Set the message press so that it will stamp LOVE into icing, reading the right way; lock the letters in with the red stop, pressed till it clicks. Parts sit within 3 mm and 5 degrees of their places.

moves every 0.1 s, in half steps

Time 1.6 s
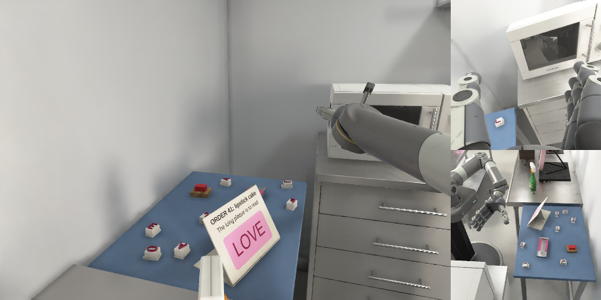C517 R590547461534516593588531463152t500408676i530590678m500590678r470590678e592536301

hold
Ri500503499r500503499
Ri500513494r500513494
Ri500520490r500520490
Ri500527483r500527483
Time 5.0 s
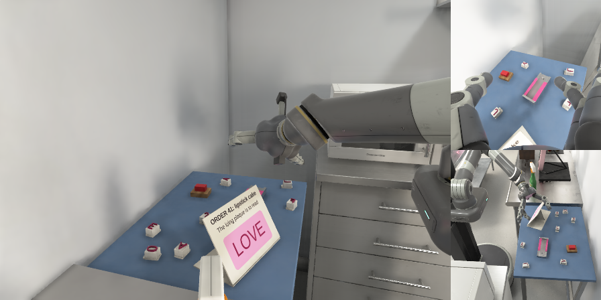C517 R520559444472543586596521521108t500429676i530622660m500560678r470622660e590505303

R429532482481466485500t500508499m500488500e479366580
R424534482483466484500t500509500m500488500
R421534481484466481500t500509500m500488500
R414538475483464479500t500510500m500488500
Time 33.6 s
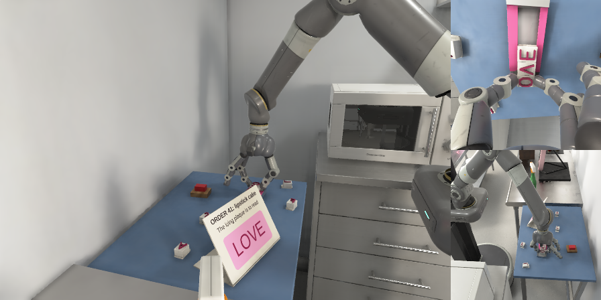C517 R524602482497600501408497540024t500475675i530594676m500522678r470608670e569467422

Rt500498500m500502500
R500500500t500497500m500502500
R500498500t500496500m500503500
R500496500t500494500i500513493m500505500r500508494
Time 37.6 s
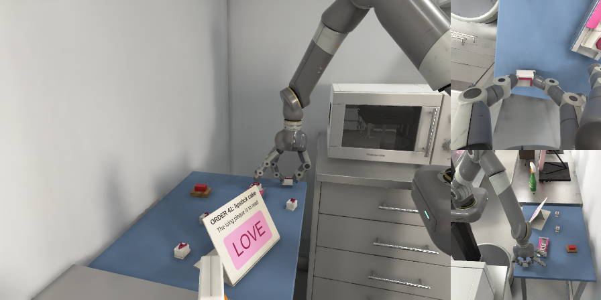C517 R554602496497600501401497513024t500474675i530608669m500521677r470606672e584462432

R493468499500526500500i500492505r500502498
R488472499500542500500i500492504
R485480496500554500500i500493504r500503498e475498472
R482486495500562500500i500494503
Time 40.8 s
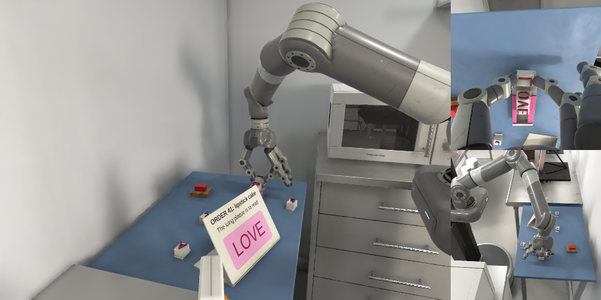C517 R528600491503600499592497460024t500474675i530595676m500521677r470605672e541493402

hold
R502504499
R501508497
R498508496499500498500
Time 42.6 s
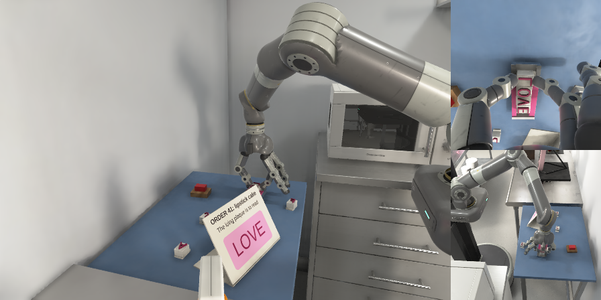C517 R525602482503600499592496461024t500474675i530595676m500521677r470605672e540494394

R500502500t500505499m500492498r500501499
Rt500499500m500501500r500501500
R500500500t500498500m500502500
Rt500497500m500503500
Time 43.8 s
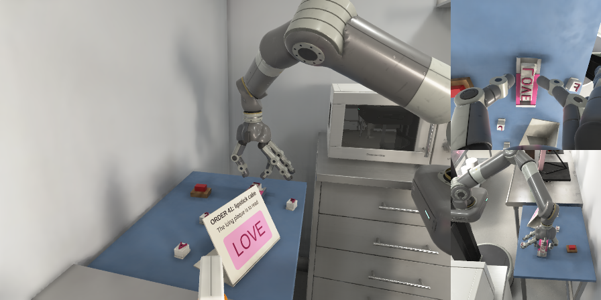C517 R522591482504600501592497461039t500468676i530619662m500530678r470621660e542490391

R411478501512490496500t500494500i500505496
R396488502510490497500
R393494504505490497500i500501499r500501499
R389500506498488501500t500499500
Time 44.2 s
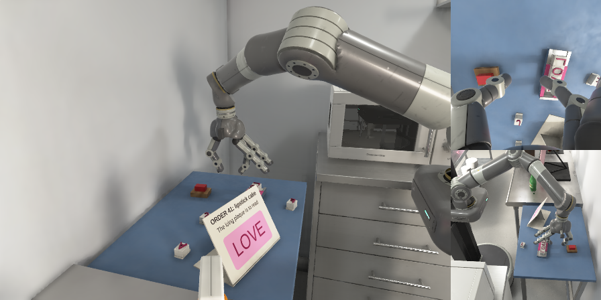C517 R500587483507599508595496468051t500462676i530624657m500536678r470624657e538497392

R392508507491488504500
R410516507489490505500
R434524506490492507500
R462528503492496506500
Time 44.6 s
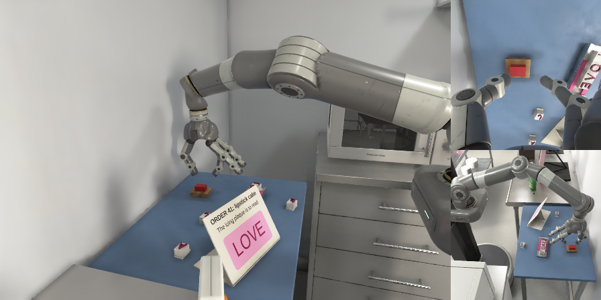C517 R480591484505600501597495475051t500462676i530624657m500536678r470625657e536507406

R483526502
hold
R500504500499500503500
hold
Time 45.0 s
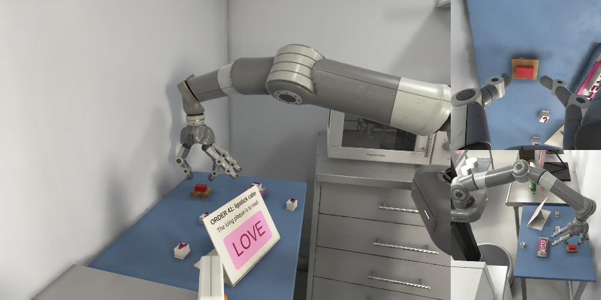C517 R477594484504600499597496476051t500462676i530624657m500536678r470625657e536510408

hold
R500516500499498498500t500501500m500499500
R498530501498498496500t500504500i500498502m500494499r500498502
R499536503i500501500m500497500r500501500
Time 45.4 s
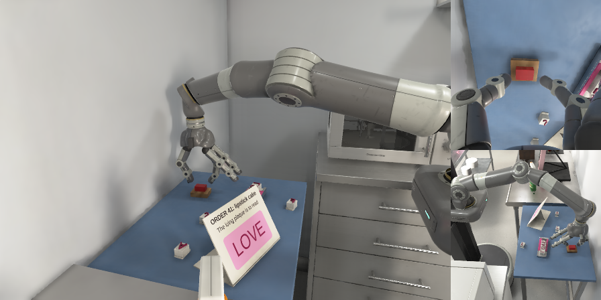C517 R477598484505600499597495477048t500463676i530624657m500534678r470624657e536512410

R501530502t500504499i500499501m500495499r500499501
R502518499t500503500i500501499m500497500r500500499
R500506500t500505500m500496500
Ri500502498m500496500
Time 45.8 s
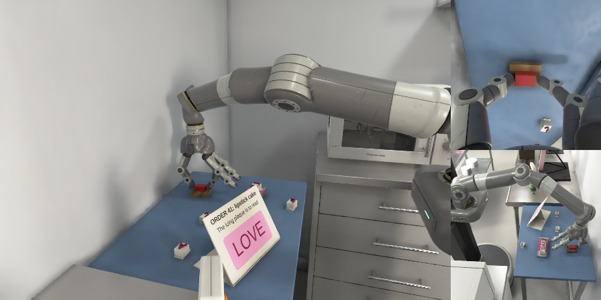C517 R477602484505600498597495477039t500467676i530623659m500530678r470620661e535515410

Rt500505500m500496500r500504496
Rt500505500m500496500
Rt500502499m500497499
R500500500t500505498i500499500m500490497r500502498
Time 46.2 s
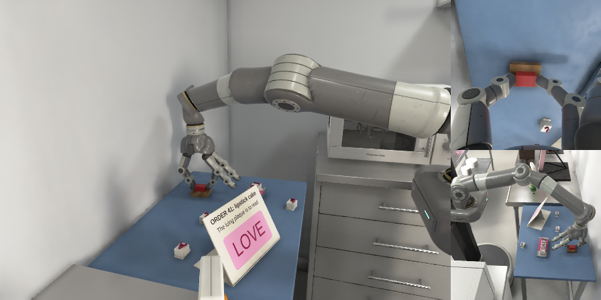C517 R477602484505600498597495477034t500470676i530622660m500527678r470619662e535514410

Rt500509497i500496504m500483495r500498502
Rt500511497i500493506m500483495r500495504
Rt500512497i500493505m500483495r500494505
Ri500493505r500494505
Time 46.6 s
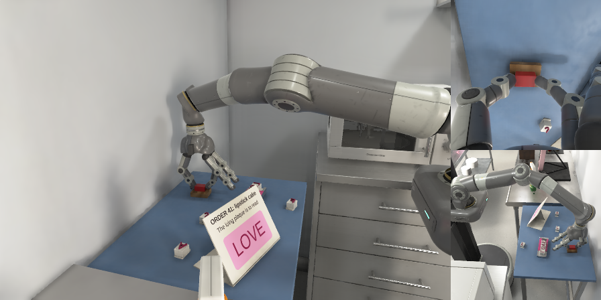C517 R477602484505600498597495477031t500471675i530613667m500526678r470614666e535515410

R500494500i500493504r500495504
R500490500i500493504r500496502
R500484500t500511497i500493504m500483494
R500480500i500492504r500499500
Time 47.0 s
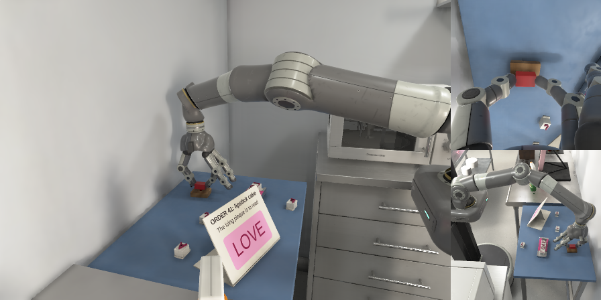C517 R477600484505600498597495477031t500471675i530604672m500526678r470604673e535513410

R500476500
R503474501501500497500i500494503
R516466501504502498500i500494503e500484482
R532462502506502499500
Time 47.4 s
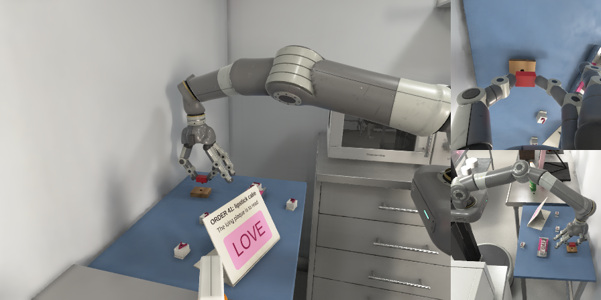C517 R480593485505600500597495476031t500471676i530596676m500526678r470602674e536510408

R563470502510506497500
R593484508512510496500
R609494509509510496500
R616502510504510496500
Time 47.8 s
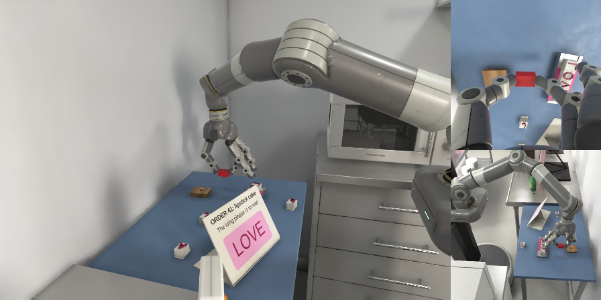C517 R500590486507600507595495469031t500471676i530595676m500526678r470602674e538500396

R620510512499512498500
R616516514493512499500
R597522512487510502500
R574528510487508502500e507492532
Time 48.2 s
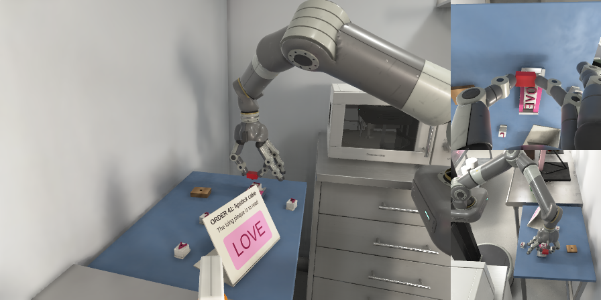C517 R524594488505600500592495462031t500471676i530595676m500526678r470602674e541492397

R543530506492504502500e498506523
R519528502
R505516502
hold
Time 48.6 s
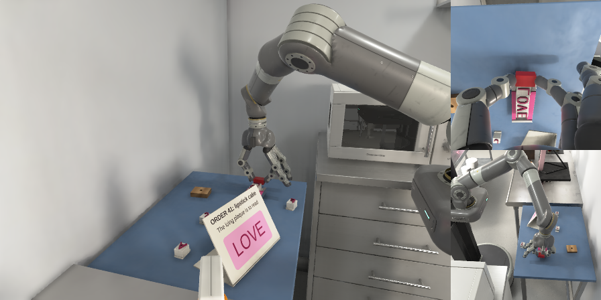C517 R528599489505600498592495461031t500471676i530595676m500526678r470602674e541493400

hold
hold
R499504498
R498506496
R497504490497500499500
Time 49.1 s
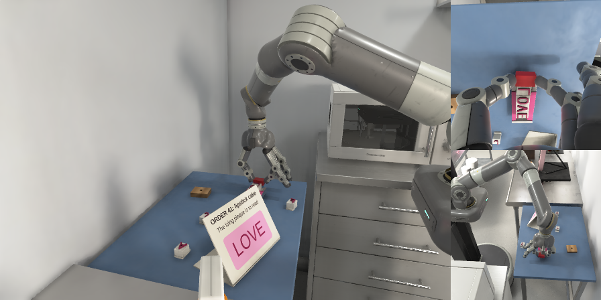C517 R528600488505600498592494461031t500471676i530595676m500526678r470602674e541494400

R495502485
R493500481500500500500
R493500481
R491500482
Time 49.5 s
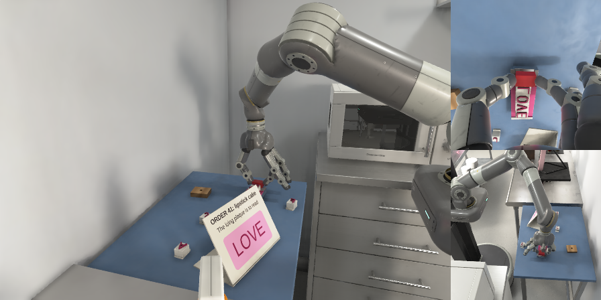C517 R526600484505600497592494461031t500471676i530595676m500526678r470602674e540493397

R492500484
R495500489
R496500493
hold
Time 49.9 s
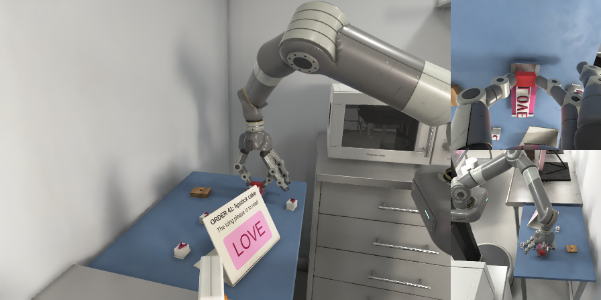C517 R525600482505600497592494461031t500471676i530595676m500526678r470602674e540493395

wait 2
R501502502
R501506502
R501508502
R500508500
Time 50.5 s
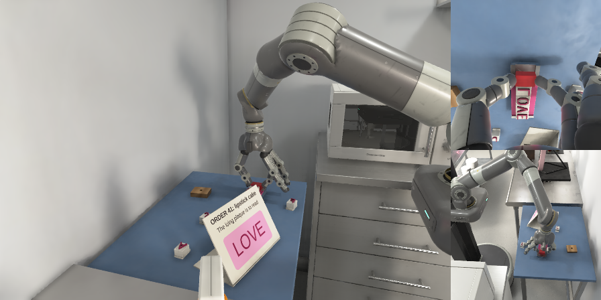C517 R525601482505600497592494461031t500471676i530595676m500526678r470602674e540494395

R502506499
R502506499
R500506500
R500506500
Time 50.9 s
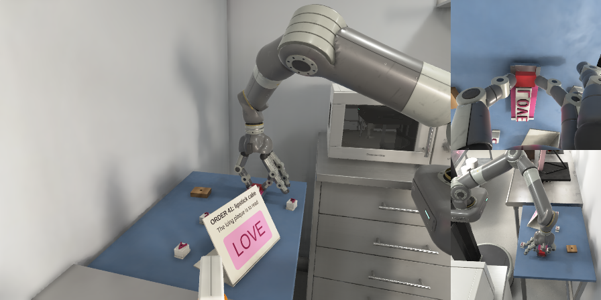C517 R525602482505600497592494461031t500471676i530595676m500526678r470602674e540494395

hold
hold
R500500500500500500500
R502498499
R502496499
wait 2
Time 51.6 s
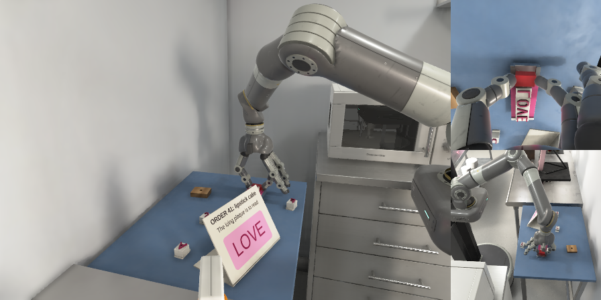C517 R525602482505600497592494461031t500471676i530595676m500526678r470602674e540494395

R500498500t500510497m500485495r500506497
Rt500505499m500493498r500503499
Rt500499500m500501500r500499501
Rt500498500m500502500
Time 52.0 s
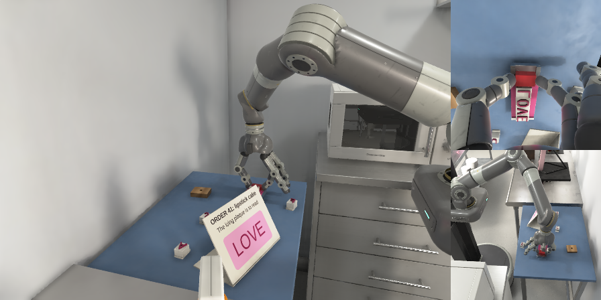C517 R525602482505600497592494461034t500470676i530595676m500527678r470604673e540494395

R500496500t500497500m500502500
R500494500t500496500m500503500
R500490500t500496500i500511494m500504500r500508495
R500484500i500519490m500504500r500515490
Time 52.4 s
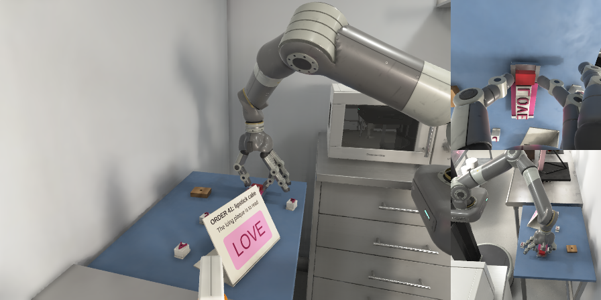C517 R525600482505600497592494461042t500466676i530601674m500531678r470607671e540493395

R500474500i500523486r500512491
R500466500t500497500m500504500r500506495
R502462499t500489500i500507494m500512500r500505496
R502460499t500483500i500505495m500517500r500514488
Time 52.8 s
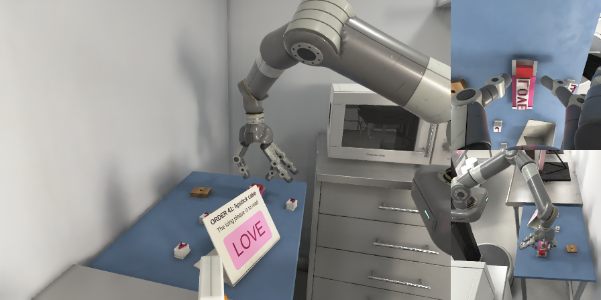C517 R525593482505600498592494461057t500459676i530618663m500540678r470613667e542490394

R504450498500500500500i500505496r500514488
R504438496501500502500i500507494r500511491
R507430492r500506494
R509430491r500505496
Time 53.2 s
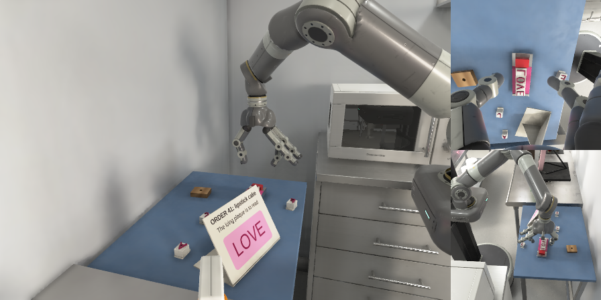C517 R526579481504600498592496461078t500448676i530623659m500550678r470621660e547482391

R508438494500500500500r500504496
R506450495r500503497
R504466496r500504496
R503478496r500503497
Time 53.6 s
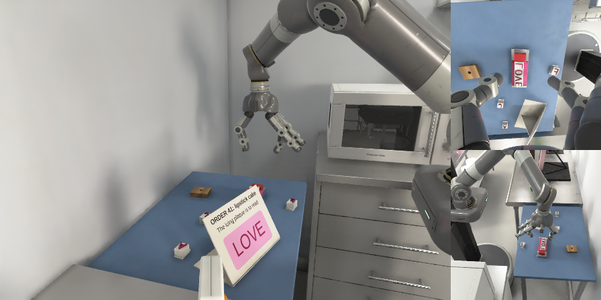C517 R528569480503600499592496461079t500448676i530624658m500550678r470621660e551476389

R502490499500500500500i500501499
hold
Rr500503497
Ri500502498
hold
Rr500503497
hold
Rr500503497
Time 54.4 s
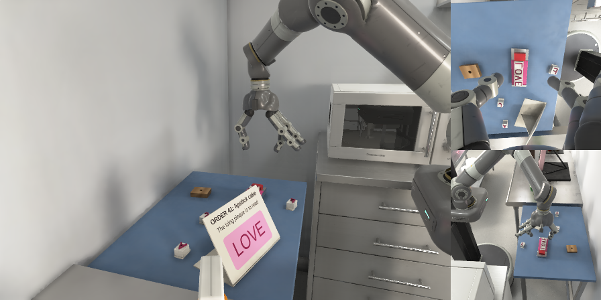C517 R528568480503600499592496461079t500448676i530623659m500550678r470618663e552475388

Rr500503497
Rr500503497
Rr500503497
Rr500505496
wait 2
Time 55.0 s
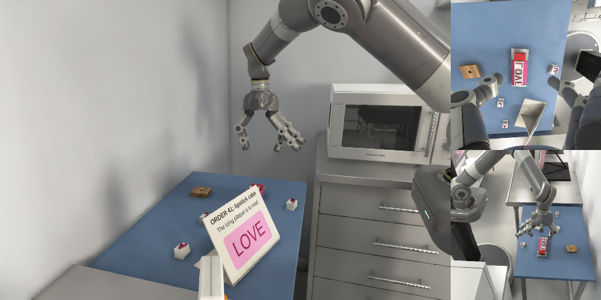C517 R528568480503600499592496461079t500448676i530623659m500550678r470619662e551475388

Rr500505495
Rr500504496
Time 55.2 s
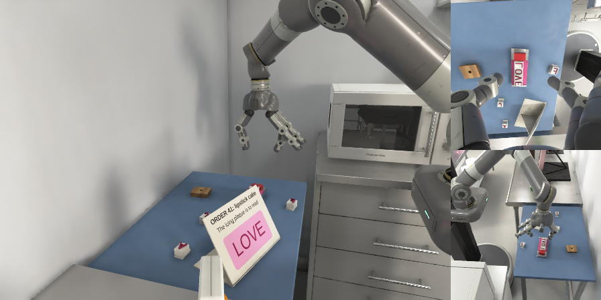C517 R528568480503600499592496461079t500448676i530623659m500550678r470621660e551475388

Rr500504496
Rr500503497
hold
hold
Rr500503497
Rr500503497
Rr500503497
Rr500507494
hold
Rr500508493
Rr500503497
done
